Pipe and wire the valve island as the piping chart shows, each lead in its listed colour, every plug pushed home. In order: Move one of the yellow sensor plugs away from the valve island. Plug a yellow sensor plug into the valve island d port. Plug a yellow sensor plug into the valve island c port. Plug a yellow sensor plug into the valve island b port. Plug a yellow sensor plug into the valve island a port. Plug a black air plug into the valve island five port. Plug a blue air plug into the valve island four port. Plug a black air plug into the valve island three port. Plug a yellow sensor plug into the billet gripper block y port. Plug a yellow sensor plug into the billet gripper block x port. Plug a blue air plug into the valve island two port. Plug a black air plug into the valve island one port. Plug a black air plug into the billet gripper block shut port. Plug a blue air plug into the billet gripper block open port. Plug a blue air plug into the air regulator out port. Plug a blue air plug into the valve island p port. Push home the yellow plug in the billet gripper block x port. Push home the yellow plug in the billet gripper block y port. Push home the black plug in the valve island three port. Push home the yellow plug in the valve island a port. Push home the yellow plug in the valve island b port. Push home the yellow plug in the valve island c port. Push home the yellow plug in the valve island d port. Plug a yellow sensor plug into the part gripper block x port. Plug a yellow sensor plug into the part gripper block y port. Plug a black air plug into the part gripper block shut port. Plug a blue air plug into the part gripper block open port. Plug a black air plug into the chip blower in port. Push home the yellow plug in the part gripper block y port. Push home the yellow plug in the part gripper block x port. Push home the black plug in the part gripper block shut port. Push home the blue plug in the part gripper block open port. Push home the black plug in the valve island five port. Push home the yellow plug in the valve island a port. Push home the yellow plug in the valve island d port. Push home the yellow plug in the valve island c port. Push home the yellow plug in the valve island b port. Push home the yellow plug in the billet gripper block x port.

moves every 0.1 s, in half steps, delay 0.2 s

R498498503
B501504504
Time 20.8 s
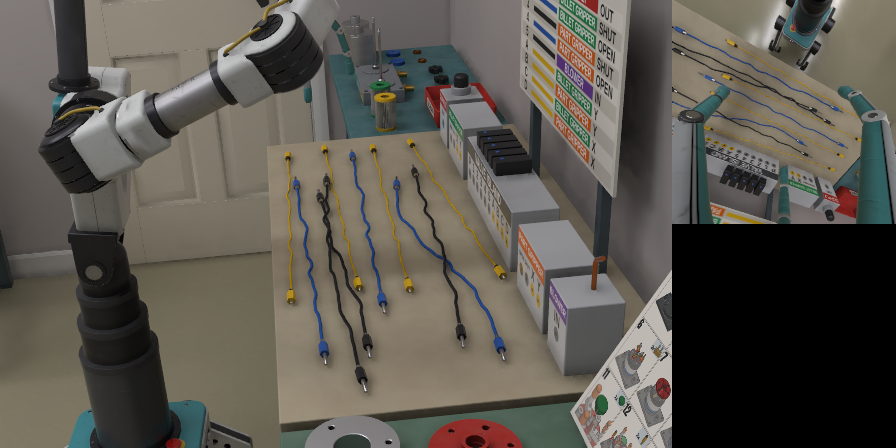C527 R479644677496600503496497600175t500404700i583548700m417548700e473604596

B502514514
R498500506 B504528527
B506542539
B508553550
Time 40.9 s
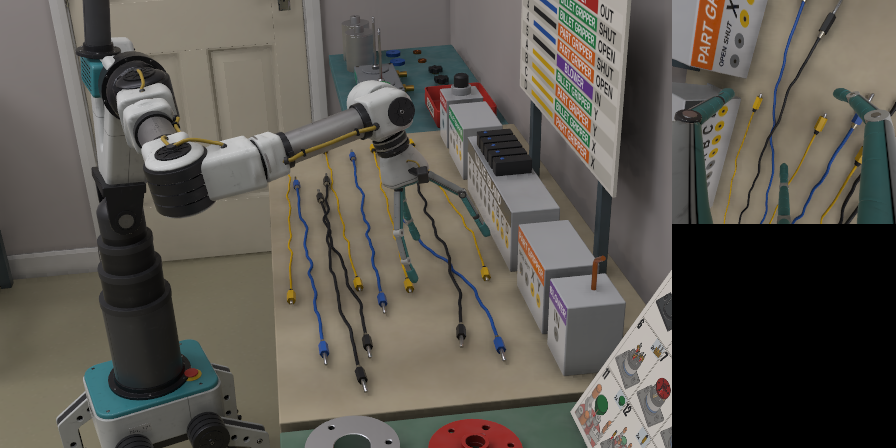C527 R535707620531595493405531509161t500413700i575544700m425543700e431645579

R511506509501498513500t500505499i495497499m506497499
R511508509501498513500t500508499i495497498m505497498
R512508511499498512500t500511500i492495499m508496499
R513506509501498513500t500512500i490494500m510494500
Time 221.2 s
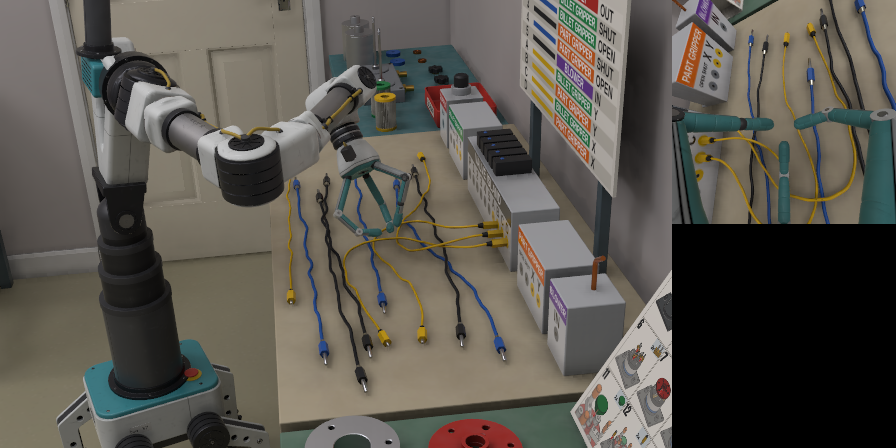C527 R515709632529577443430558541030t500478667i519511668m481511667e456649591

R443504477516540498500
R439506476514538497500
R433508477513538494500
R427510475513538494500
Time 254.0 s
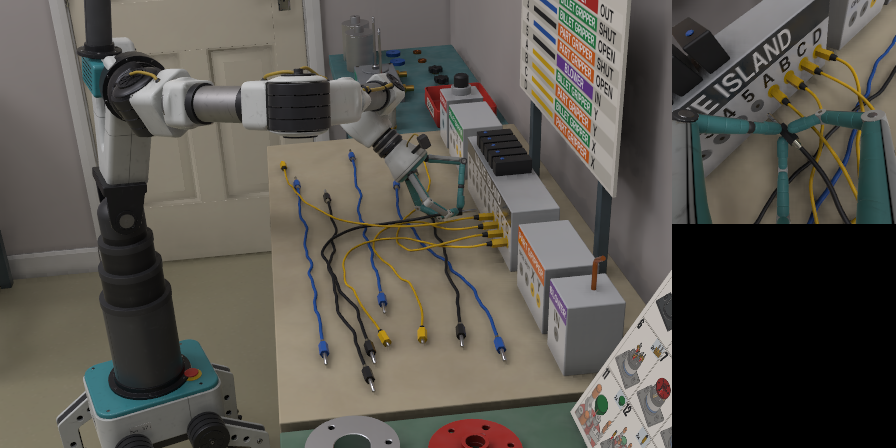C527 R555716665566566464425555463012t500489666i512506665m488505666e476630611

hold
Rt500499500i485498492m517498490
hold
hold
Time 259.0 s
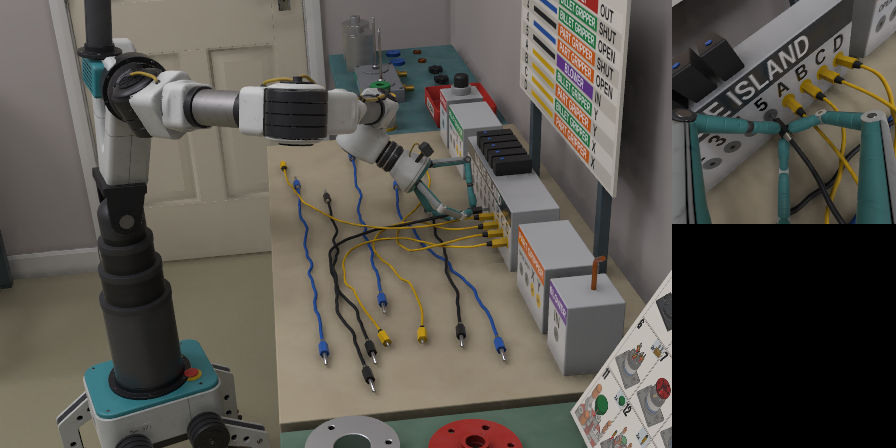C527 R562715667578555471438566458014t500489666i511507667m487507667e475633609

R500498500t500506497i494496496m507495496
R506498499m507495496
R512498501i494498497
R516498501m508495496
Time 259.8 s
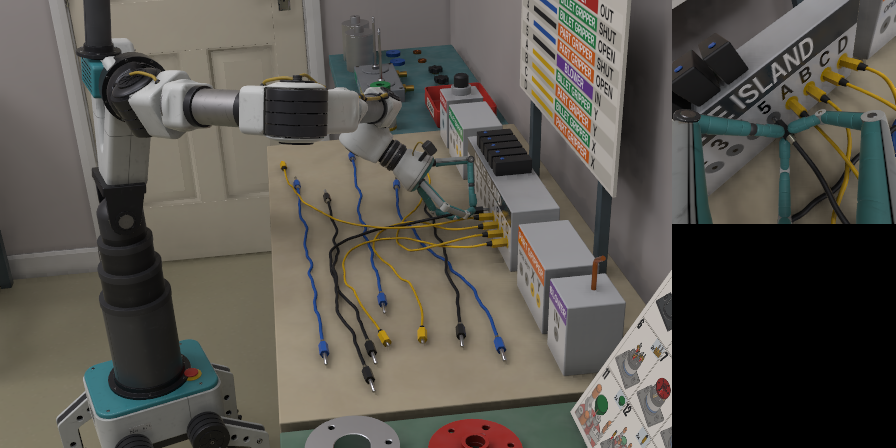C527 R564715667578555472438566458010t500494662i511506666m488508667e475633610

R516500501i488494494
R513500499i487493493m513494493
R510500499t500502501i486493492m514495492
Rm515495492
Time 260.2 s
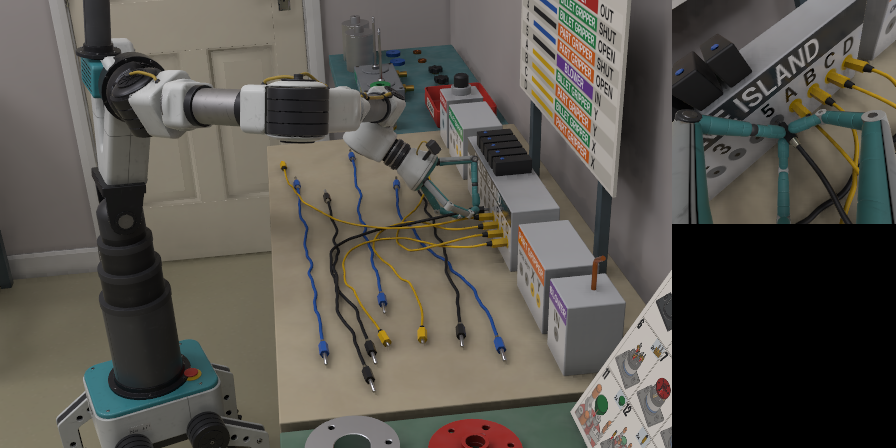C527 R565715668578555472438566458008t500495662i512506666m488506666e476633611

Rt500503500i485492491m516494491
Rt500503500i484492490m517494490
Rt500504500i483492489m518494490
hold
Ri481491488m519493489
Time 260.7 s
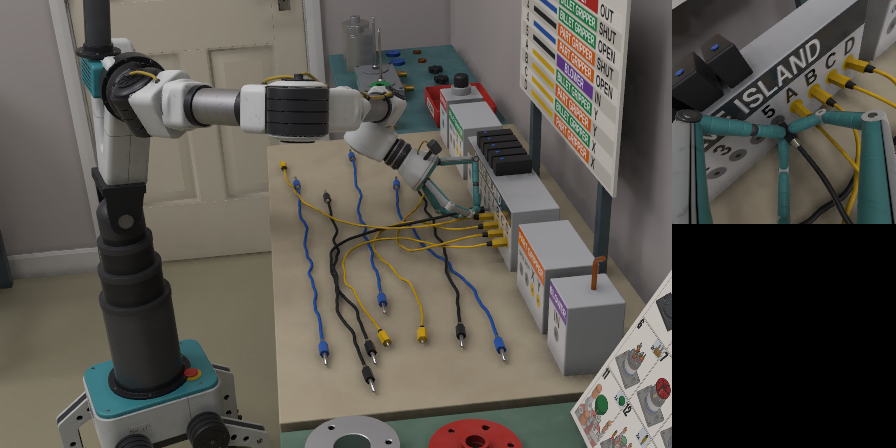C527 R566715668578555472438566458008t500496662i512507666m488507666e476633611

R507500500499500497500t500505499i481490487m520493488
R507498500499498494500i480490486m521493487
R509496501500496493500
R511494502501494491500t500506499i478489485m523492486
R513494502501496491500
R518494502t500506498i477488483m524491484
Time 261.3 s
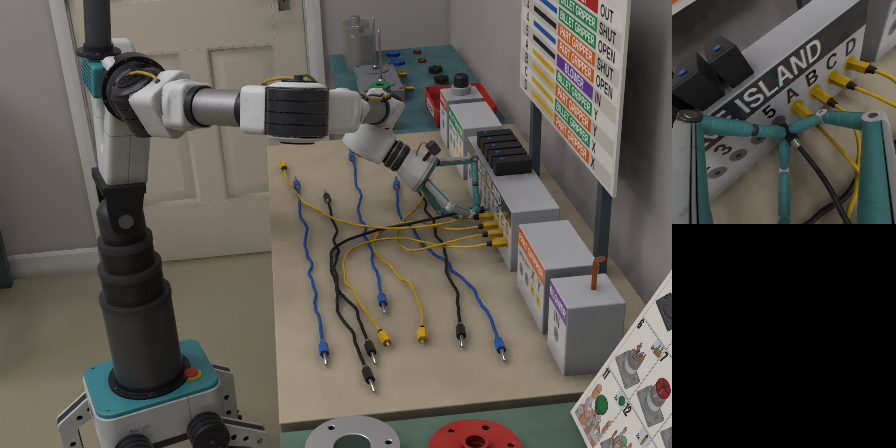C527 R566715668580553473440568457008t500496662i512507666m488507666e476633611

R518494502
R516494501t500507497i475487481m526491483
R513494502i476488482
hold
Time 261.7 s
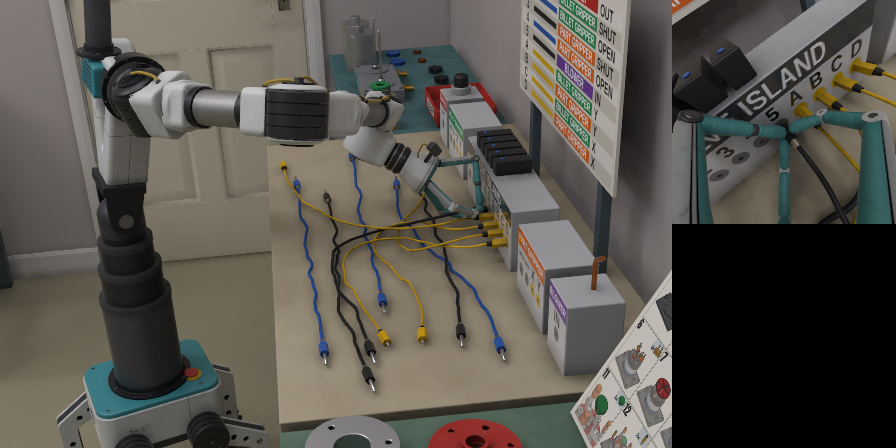C527 R568714668582551474443570457008t500496663i512507666m488508666e476634610

hold
hold
Rt500506498m526492484
hold
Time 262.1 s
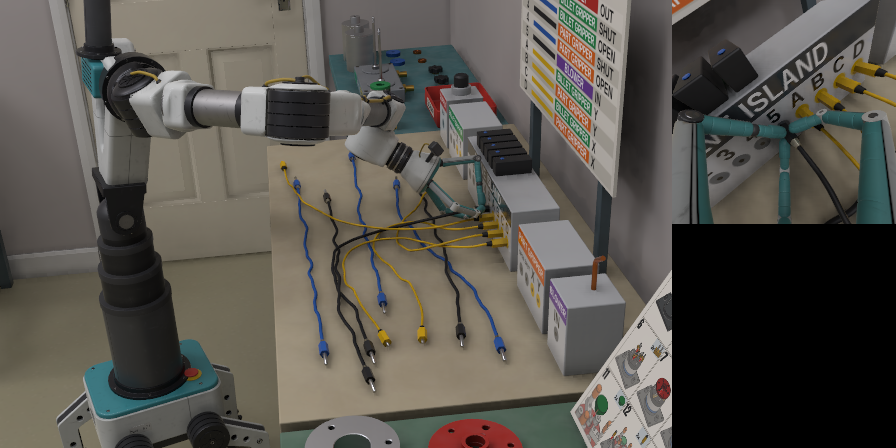C527 R568714668582551474443570457008t500496663i512507666m488508666e476634611

hold
hold
hold
R504496501t500505499i475488481m526492483
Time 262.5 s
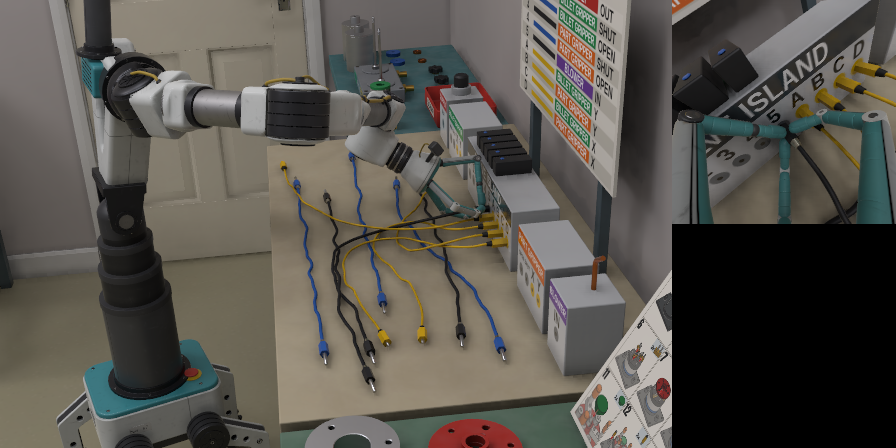C527 R568714668582551474443570457008t500496663i512507666m488508666e476634611

R502496501
R497496501
R494496501
R493496500
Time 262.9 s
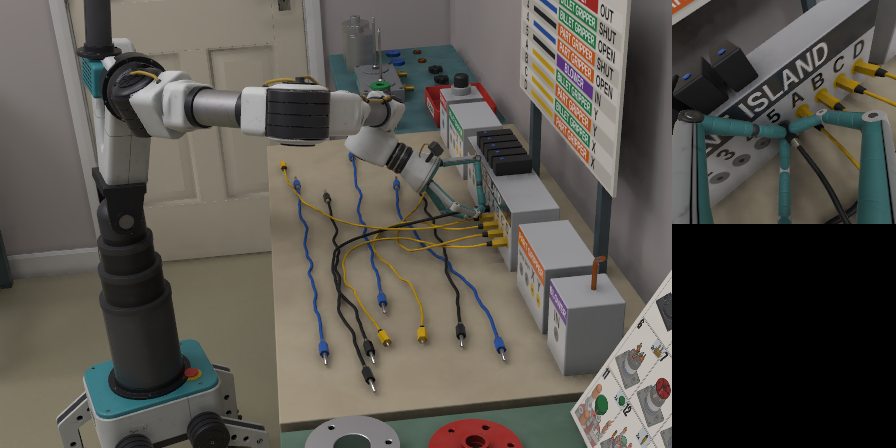C527 R568714668582551474443570457008t500496663i512507666m488508666e476634610

R492496502t500503501i477489482m526494484
Rt500499503i480492485m521496487
Rt500501502i477490482m523495486
Rt500503500i474489478m525494483
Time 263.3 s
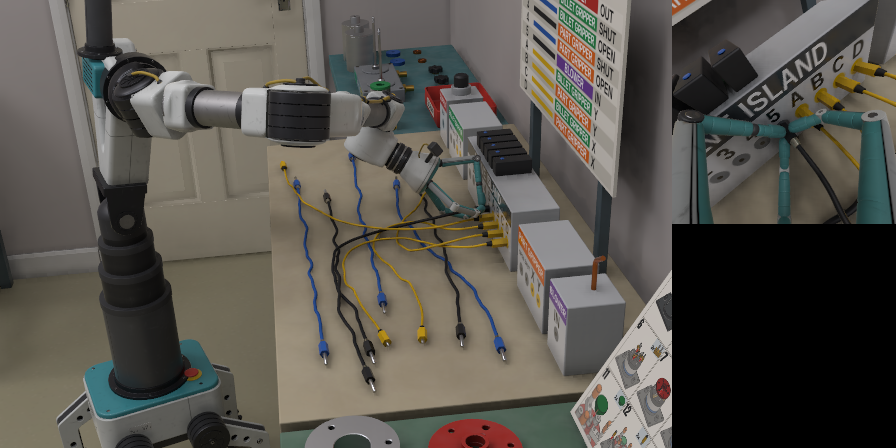C527 R568714668582551474443570457008t500496664i512506666m489507666e476634610

Rt500506498i472488476m527493482
Ri473488477m527493481
Rt500504499i476490480m525495484
Rt500500501i479492483m521497487
Ri484495489m514496492
Ri494498497m506499498
R489492502t500499500i500501500m500501500
R475486505i501501500m499501500
R457474507t500500499i500501500m501501500e487496487
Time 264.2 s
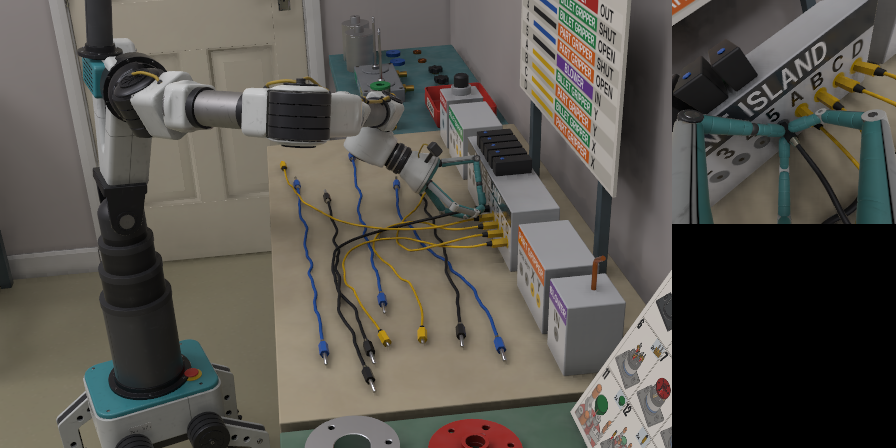C527 R568714668582551474443570457009t500494665i513506666m489507667e476634610

R437456508t500499500m500500499e479488474
R425442508t500493501i503502500m497502500
R431444507t500488501i506504500m493503500
R446452505t500489502i505503501m495502501
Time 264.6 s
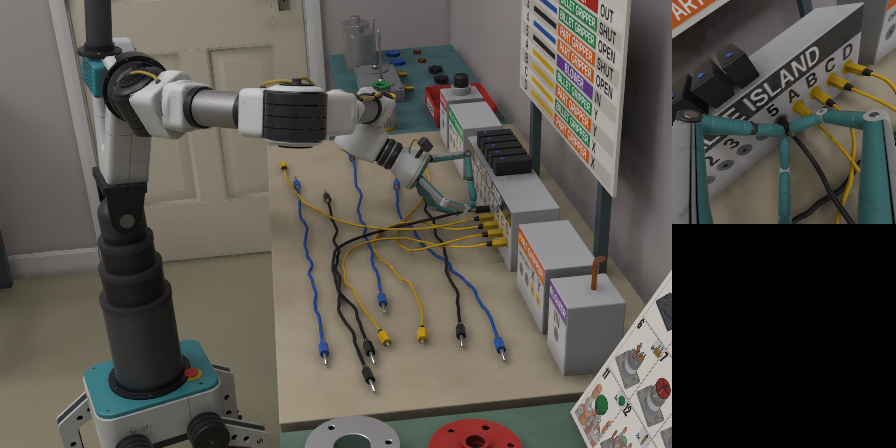C527 R562710669582551474443570457010t500494665i513507667m488508667e474633608

R469468503498500499500i501501500
R484484502t500497501i499500500
Ri499500500
hold
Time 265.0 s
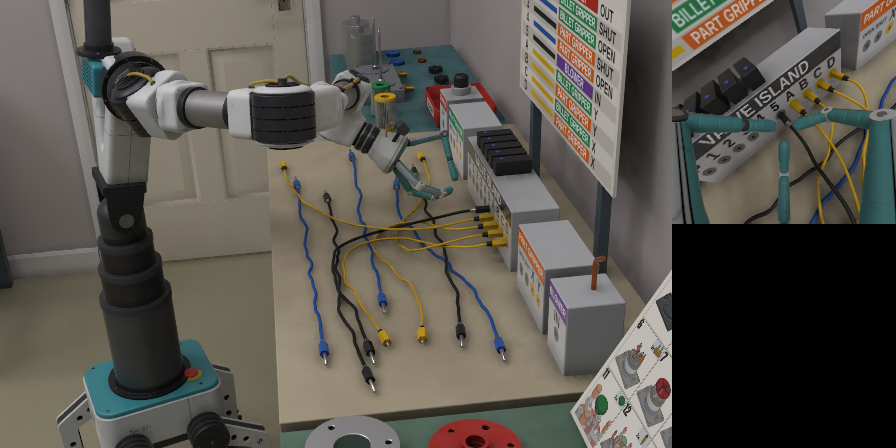C527 R552702670582551474443570456027t500481667i518510667m482510667e470631604

hold
R495498504502496501500t500499500i501501500m499501500
R493498510502492504500
R488500518503484507500t500499500
R482502527503478509500
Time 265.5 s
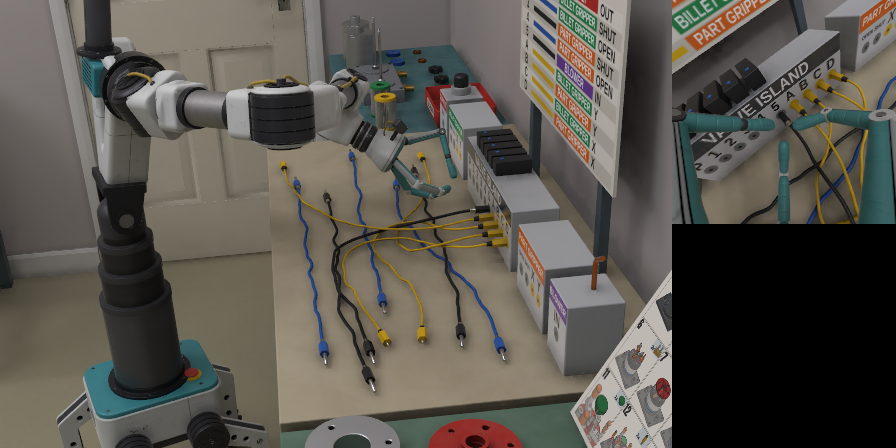C527 R552702670583551475444570456028t500480667i518510667m482511668e470632604

R477508535506472513500
R473508540507466514500
R474508543507464514500
R473506544509462516500
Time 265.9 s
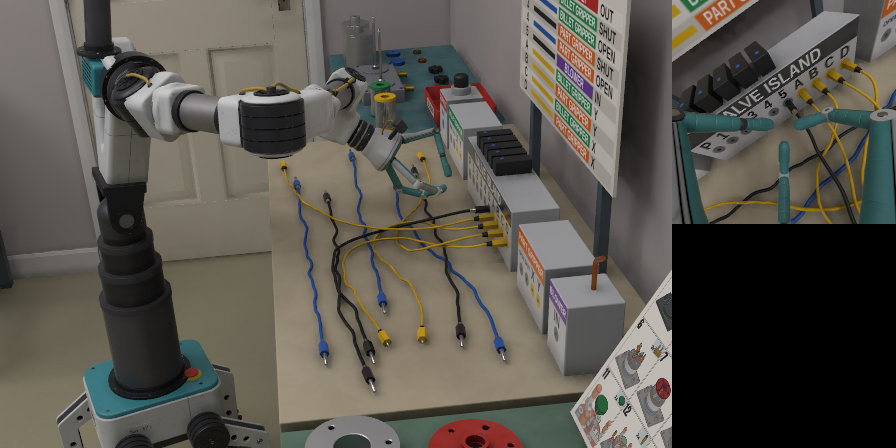C527 R549704676582556487446567450030t500479667i518511667m481511668e466633600

R472506546509462516500
R472506546509462516500
R470506545509462516500
R471508543509462516500
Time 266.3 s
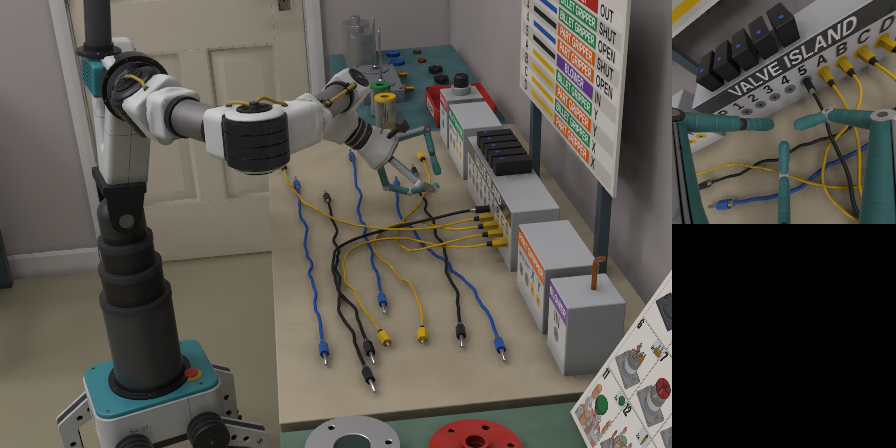C527 R544706685576564508451565442030t500479667i518511667m481511668e460637594

R471508543506462516500
R471508543506462516500
R473510544503462517500
R473510544503462517500
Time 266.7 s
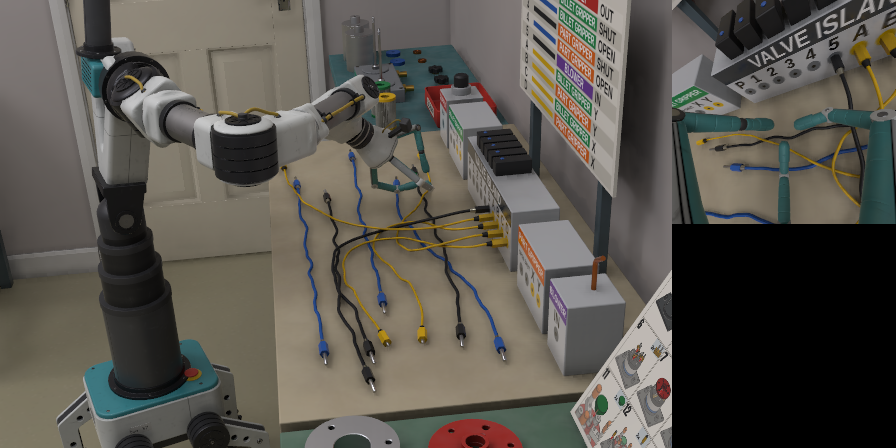C527 R538708694566570526459563434030t500479667i518511667m481511668e455640590

R473512544501462517500
R473512544498462518500
R472512546496462517500
R473512547496462517500
